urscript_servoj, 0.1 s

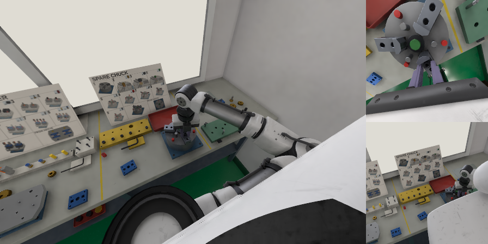R joints 98 92 -83 130 96 -94 50, 549 -196 976, 0 0 -100, -30 -95 -1, 21. Torso joints 670. Base. Head -26 49. Camera 240 -34 1459, 60 -29 -75, -44 -90 0
servoj([1.7020, 1.6065, -1.4413, 2.2676, 1.6826, -1.6408, 0.8780])
rq_move(207)
set_torso([0.670])
set_base([0.000, 0.000, 0.0000])
set_head([-0.4504, 0.8485])

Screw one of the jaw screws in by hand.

servoj([1.7018, 1.5982, -1.4397, 2.2634, 1.6781, -1.6481, 0.6994])
